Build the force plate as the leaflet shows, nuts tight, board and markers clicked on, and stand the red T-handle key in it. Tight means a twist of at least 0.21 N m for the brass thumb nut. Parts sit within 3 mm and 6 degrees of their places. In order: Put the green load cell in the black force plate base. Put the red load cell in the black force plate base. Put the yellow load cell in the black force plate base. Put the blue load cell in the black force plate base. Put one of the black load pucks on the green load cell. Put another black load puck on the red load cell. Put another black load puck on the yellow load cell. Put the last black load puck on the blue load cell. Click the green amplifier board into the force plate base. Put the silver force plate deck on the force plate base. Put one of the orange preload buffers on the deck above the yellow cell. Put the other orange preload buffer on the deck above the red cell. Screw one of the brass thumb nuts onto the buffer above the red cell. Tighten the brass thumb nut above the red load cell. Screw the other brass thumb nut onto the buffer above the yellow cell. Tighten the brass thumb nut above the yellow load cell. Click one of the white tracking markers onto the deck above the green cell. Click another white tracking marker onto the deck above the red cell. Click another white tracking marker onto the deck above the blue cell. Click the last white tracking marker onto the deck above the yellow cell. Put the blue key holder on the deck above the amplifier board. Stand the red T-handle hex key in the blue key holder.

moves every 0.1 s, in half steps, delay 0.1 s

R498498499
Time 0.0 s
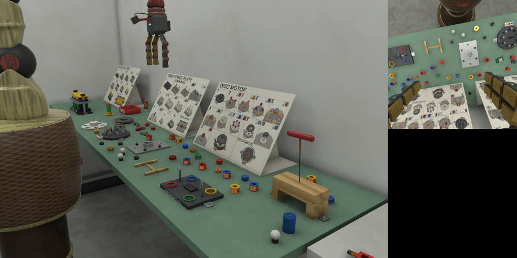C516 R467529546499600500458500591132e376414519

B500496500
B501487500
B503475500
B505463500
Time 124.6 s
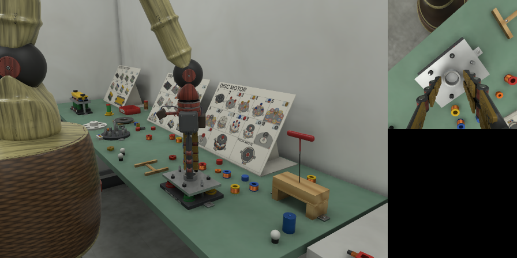C516 R496596465500600500505500600051e443436460

R536478553500508500485
R549494573500510500500
R555508583502512500500
R559520589502512500500
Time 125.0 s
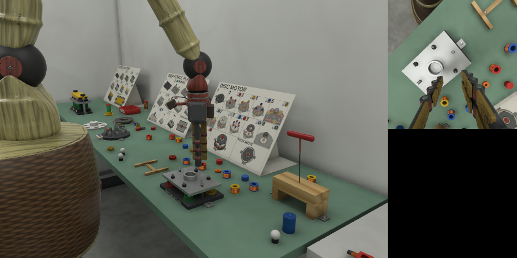C516 R504592477500600499511501599039e444435465

R558526587502512500500
R552532578502510500500
R543536566502508500500
R532532548501506498500
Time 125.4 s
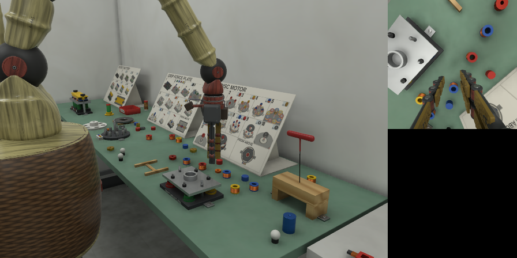C516 R515599495499600499519501598036e454444475

R522526530501504498500
R510520514
R503514505
R500508500
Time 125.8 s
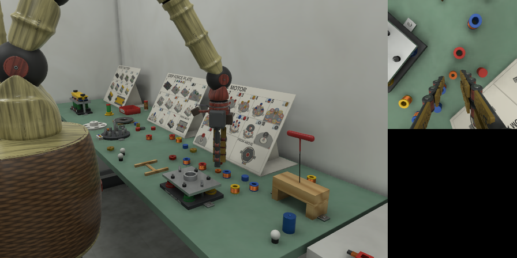C516 R519605501499600499522501598036e459450480

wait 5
R498496499
hold
hold
R498498500
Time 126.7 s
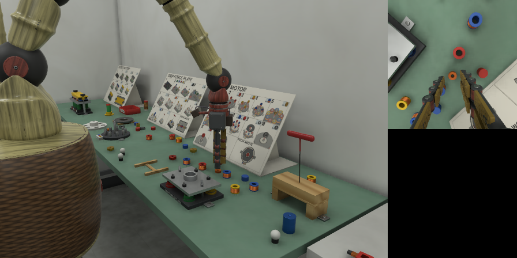C516 R519606501500600500522500598036e460451480

hold
hold
R498506499
R498516499
R498524499
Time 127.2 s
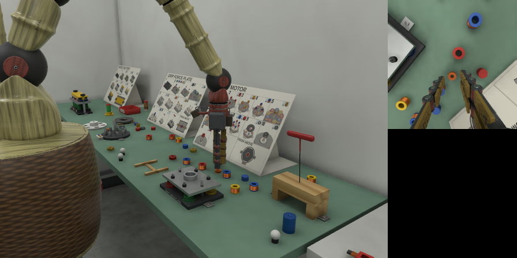C516 R519606501500600500522500598036e460452480

R500524500502502500464
R498516499
R498504499
R498498499
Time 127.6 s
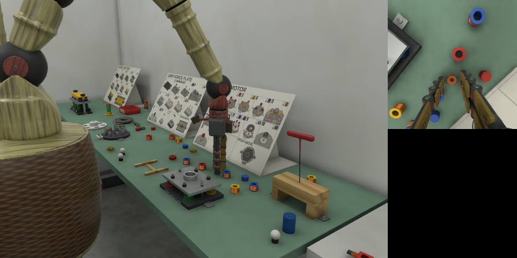C516 R519612501500600500523500597036e462455481

hold
hold
hold
hold
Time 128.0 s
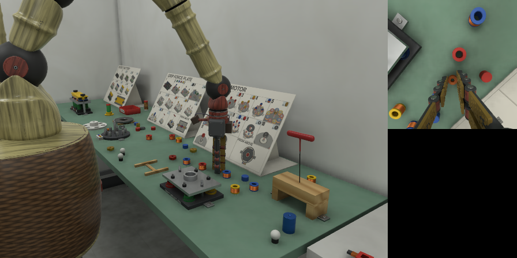C516 R519612501500600501522500597020e462455481

hold
R497486497
R496474493500498500500
R492456477500494500500
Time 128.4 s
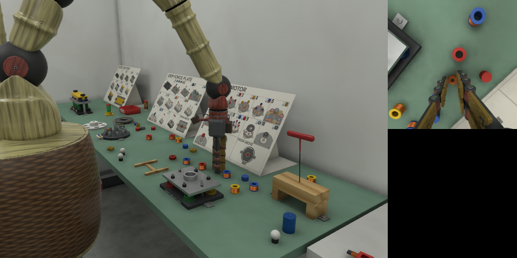C516 R519611501500600500522500597019e462455481

R485446456498488500500
R475442430500480500500
R468446409500472500500
R465452397498468500500
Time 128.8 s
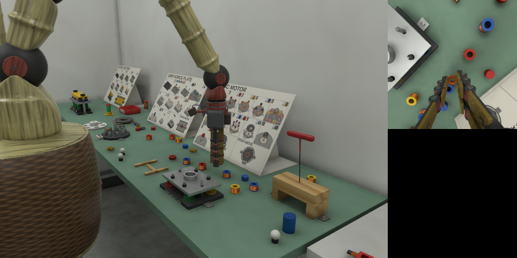C516 R516602493500600500514500599019e456446475

R464458394498468500500
R463466392499468502500
R463472392497468503500
R466478401496470501500
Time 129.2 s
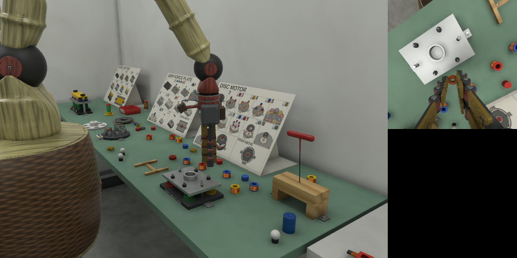C516 R509593471501600501491499600019e448438462

R469486417498474500500
R477496440498482500500
R487506462498488500500
R494512483
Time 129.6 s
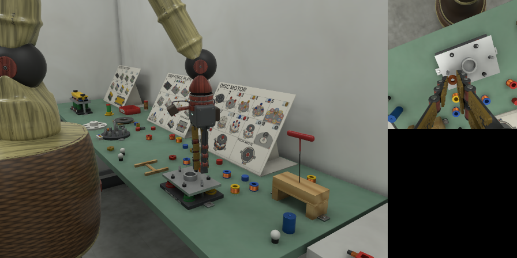C516 R504590454500600501473499596019e443434454

R497514497498498500500
hold
hold
hold
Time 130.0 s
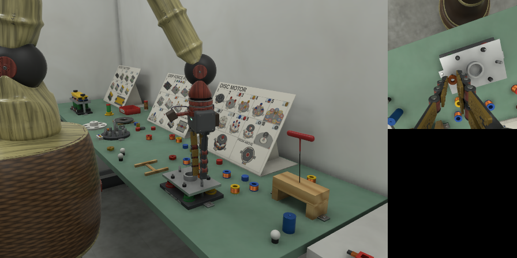C516 R503593451500600500470500596019e445436453

hold
hold
R498498500
hold
hold
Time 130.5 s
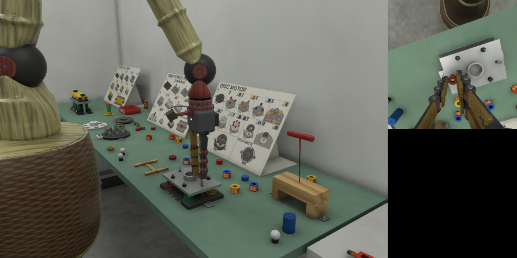C516 R503593451500600500470500596019e445436453

hold
R497496503
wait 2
R498498500
hold
R500500498
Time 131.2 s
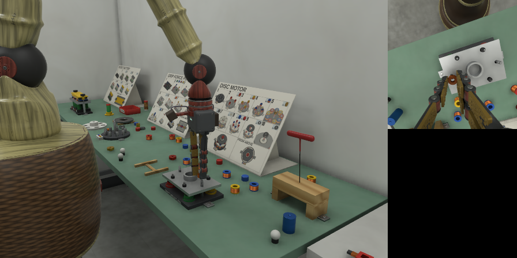C516 R503593452500600500470500596019e445436453

R500506498
R500512498
R498516499
R498516500
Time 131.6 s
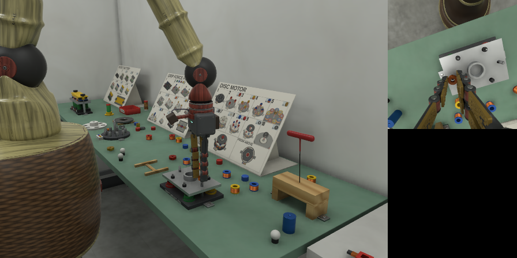C516 R504595451500600500470500596019e446437453

R498518500
R498516500
R498514500
R498508500500500498513
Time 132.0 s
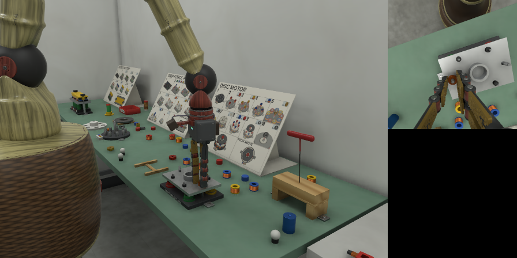C516 R504600451500600500470500596019e449440453

hold
hold
hold
hold
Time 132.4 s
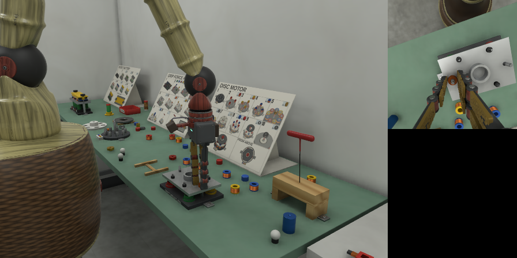C516 R503600451500600500470500596027e450440453

hold
hold
hold
R498488500
R497476503
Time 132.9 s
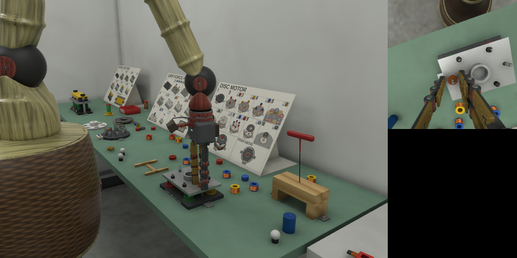C516 R503600451500600500470500596032e450440453

R490462517500502500500
R477456534500504500500
R461454559500506500500
R451456578500510500500
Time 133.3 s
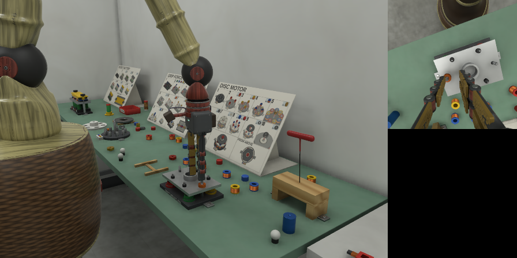C516 R501593456500600500472500596032e445436454

R444462590500512500500
R441466595502512501500
R439472597502510501500
R440474599502510501503
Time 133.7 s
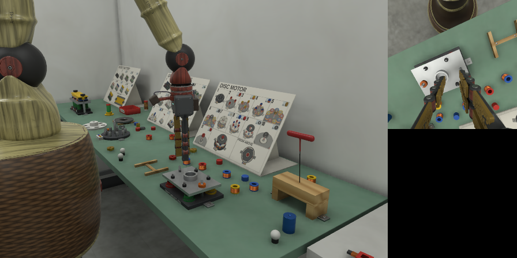C516 R489586474501600500480501598032e433429463

R437476598502512501500
R439478597502512501500
R439480597502512501500
R438482600503512503500
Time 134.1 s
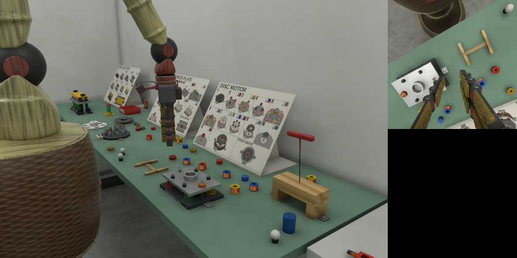C516 R476581495501600499488501599035e423425470

R438484600503512503500
R440484599504512501500
R439484597504512501500
R439486597503512503500
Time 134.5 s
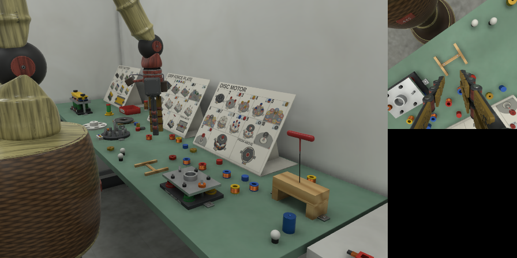C516 R464578515501600499497501600035e416423477

R440488599503512503500
R440490599504512501500
R437490598502512501500
R437492598503512503500
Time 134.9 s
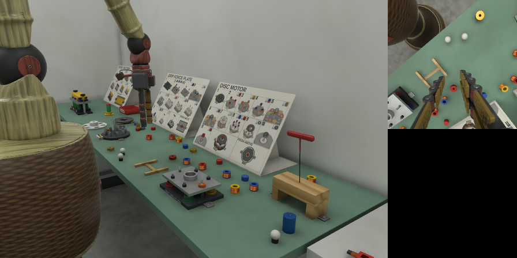C516 R451577536501600499505501600035e411423485

R440492599503512503500
R440494599503512503500
R440494601504512501500
R438498600502512501500
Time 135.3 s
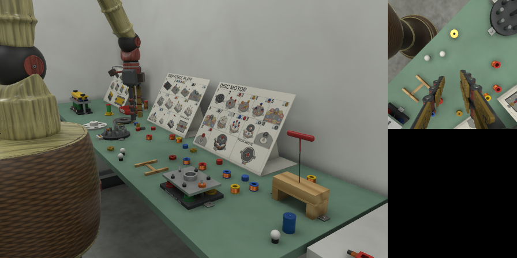C516 R438576556501600499514501599035e407425495

R437500598502512501500
R440500599502512501500
R440502599502512501500
R440504599503512503500
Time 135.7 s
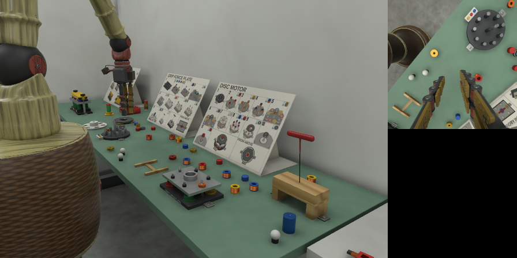C516 R425576577501600499522501598035e403429506

R439506597503512503500
R439508597502512501500
R439512597502512501500
R439516597502512501500
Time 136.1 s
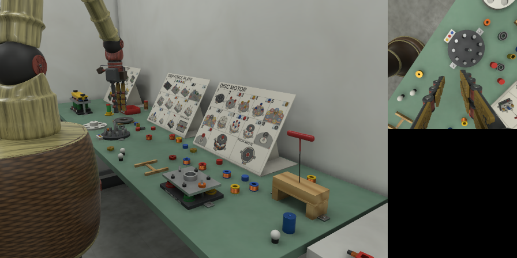C516 R412578597500600499531501595035e399436519

R441520597504512501500
R441526597502512500500
R443532594502512501500
R444542590502510501500
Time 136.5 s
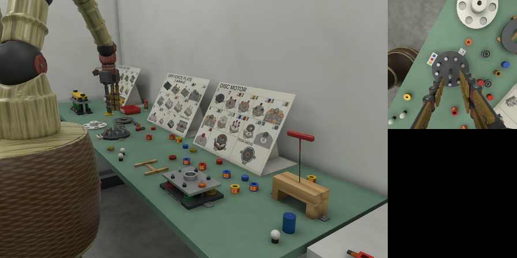C516 R399583617501600499539501592035e393446533

R448552583504510501500
R454562575504510499500
R466566556
R477562534502504501500
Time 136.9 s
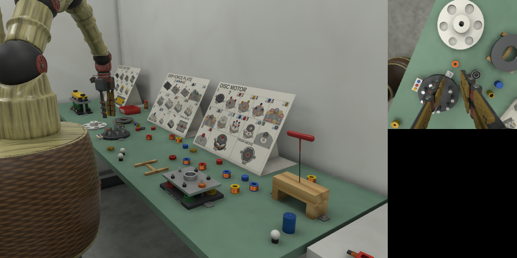C516 R389595634501600499545501589035e388462546

R490544517
R497528505
R500516498
R499512496
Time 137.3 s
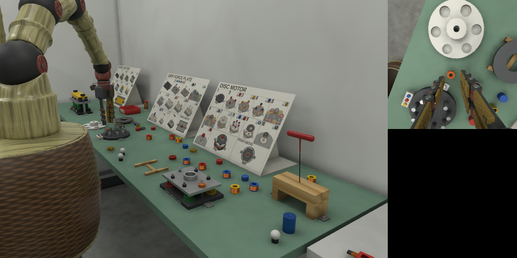C516 R387604638500600499546501589035e387471552

hold
hold
R500496500
R500496498
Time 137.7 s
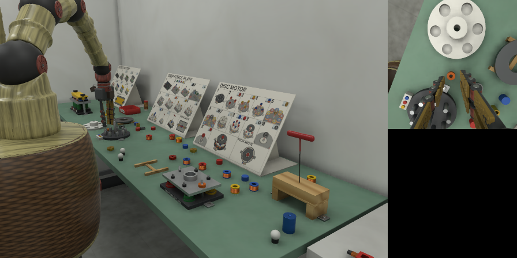C516 R387606638500600500546500589035e387472552

hold
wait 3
R501494494
hold
hold
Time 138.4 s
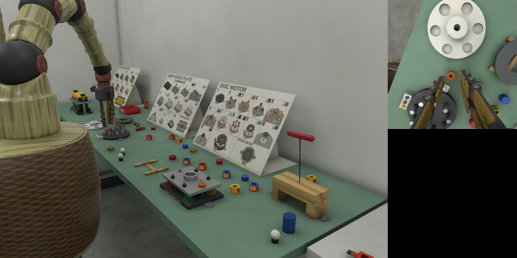C516 R387606637500600500546500589035e387472552

hold
R497502497
R497508497
R495516495
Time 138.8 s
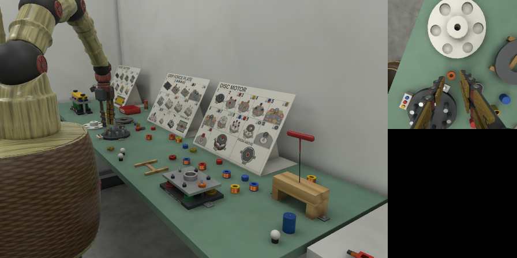C516 R387606637500600500546500589035e387472552

R495520495
R497520495
R499514496500500500465
R499506496
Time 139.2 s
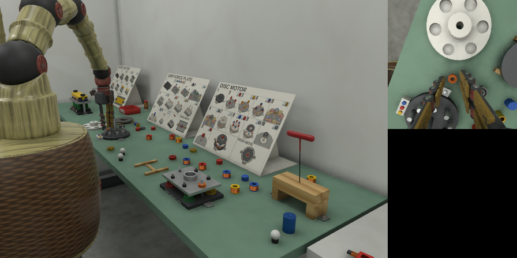C516 R386611637500600500546500589035e386475553

R499500496
hold
R500496498
hold
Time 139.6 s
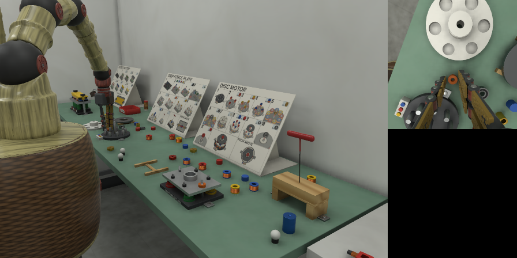C516 R386612637500600500546500589025e387476554

hold
hold
hold
R499486496
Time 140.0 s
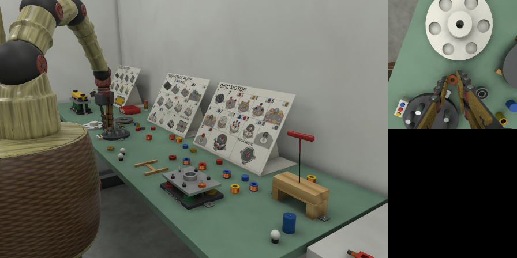C516 R386612637500600500546500589019e387476554

R499470496
R502444491
R508426482500498500500
R520412462500494500500
